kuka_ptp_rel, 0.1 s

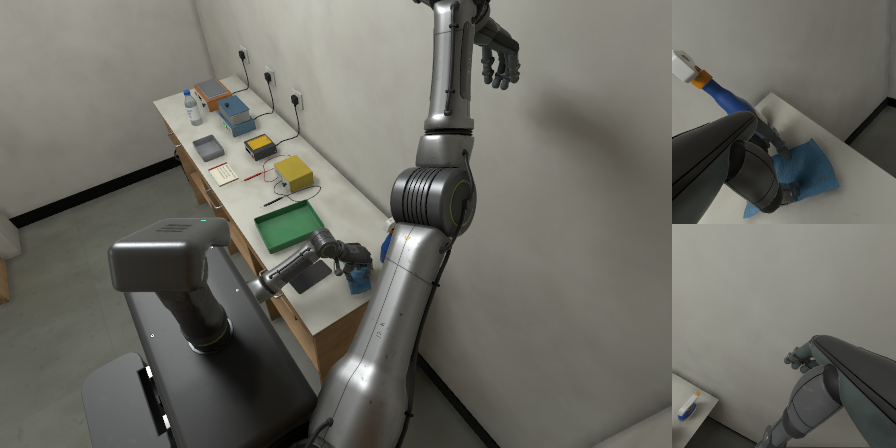R joints 120 -1 35 11 -113 33, 699 122 1627, 0 0 -100, 100 0 0, 114, tips 18 -13 147, 25 124 148, 5 125 149, -15 125 145, -33 123 122. L joints 5 13 110 19 -77 -7, 561 295 869, 0 -1 -100, -97 23 0, 20, tips 18 -26 148, 26 -76 149, 7 -51 86, -12 -48 77, -26 -47 70. Torso joints 878. Camera 76 -340 2038, 35 57 -74, 83 -56 -3

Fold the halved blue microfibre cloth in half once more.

L: GRIP(21.5)
